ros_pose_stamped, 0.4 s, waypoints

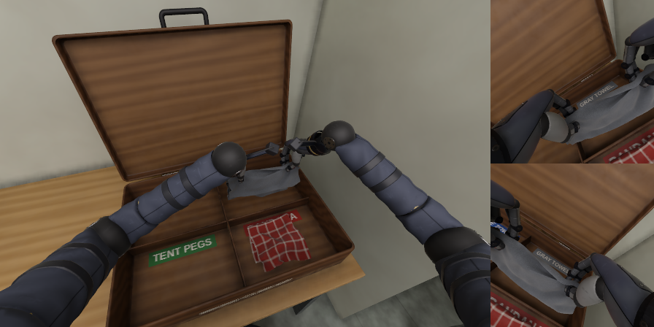R 597 -142 205, -5 15 -99, 93 36 0, 1, tips 16 40 123, 24 56 125, 6 57 124, -10 43 56, -22 42 51. L 546 16 206, 4 -15 -99, -97 -26 0, 1, tips 16 -40 123, 23 -56 125, 6 -56 125, -10 -43 56, -22 -42 51. Base. Head 0 45. Camera 132 0 687, 71 0 -71, 0 -100 0
right_pose: {position: {x: 0.5965, y: -0.1416, z: 0.2047}, orientation: {x: -0.566, y: -0.821, z: -0.045, w: 0.064}}
right_gripper: {position: 0.0015}
right_thumb: {thumb_x: 0.0165, thumb_y: 0.0397, thumb_z: 0.1229}
right_index: {index_x: 0.0239, index_y: 0.0557, index_z: 0.1245}
right_middle: {middle_x: 0.0055, middle_y: 0.0567, middle_z: 0.1243}
right_ring: {ring_x: -0.0105, ring_y: 0.0433, ring_z: 0.0557}
right_little: {little_x: -0.0220, little_y: 0.0419, little_z: 0.0509}
left_pose: {position: {x: 0.5458, y: 0.0160, z: 0.2058}, orientation: {x: 0.790, y: -0.608, z: 0.061, w: 0.049}}
left_gripper: {position: 0.0008}
left_thumb: {thumb_x: 0.0156, thumb_y: -0.0400, thumb_z: 0.1233}
left_index: {index_x: 0.0231, index_y: -0.0557, index_z: 0.1253}
left_middle: {middle_x: 0.0063, middle_y: -0.0558, middle_z: 0.1245}
left_ring: {ring_x: -0.0105, ring_y: -0.0428, ring_z: 0.0559}
left_little: {little_x: -0.0218, little_y: -0.0416, little_z: 0.0511}
base: {forward: 0.0000, left: 0.0000, turn_left: 0.000}
head: {pan: -0.001, tilt: 0.787}

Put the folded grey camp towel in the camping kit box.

right_pose: {position: {x: 0.6106, y: -0.1405, z: 0.0884}, orientation: {x: -0.567, y: -0.820, z: -0.029, w: 0.073}}
right_gripper: {position: 0.0000}
right_thumb: {thumb_x: 0.0161, thumb_y: 0.0487, thumb_z: 0.1195}
right_index: {index_x: 0.0228, index_y: 0.0508, index_z: 0.1225}
right_middle: {middle_x: 0.0054, middle_y: 0.0516, middle_z: 0.1218}
right_ring: {ring_x: -0.0107, ring_y: 0.0430, ring_z: 0.0556}
right_little: {little_x: -0.0215, little_y: 0.0416, little_z: 0.0509}
left_pose: {position: {x: 0.5594, y: 0.0164, z: 0.0889}, orientation: {x: 0.791, y: -0.607, z: 0.055, w: 0.061}}
left_gripper: {position: 0.0000}
left_thumb: {thumb_x: 0.0165, thumb_y: -0.0505, thumb_z: 0.1196}
left_index: {index_x: 0.0220, index_y: -0.0492, index_z: 0.1230}
left_middle: {middle_x: 0.0058, middle_y: -0.0507, middle_z: 0.1222}
left_ring: {ring_x: -0.0107, ring_y: -0.0431, ring_z: 0.0556}
left_little: {little_x: -0.0214, little_y: -0.0415, little_z: 0.0511}
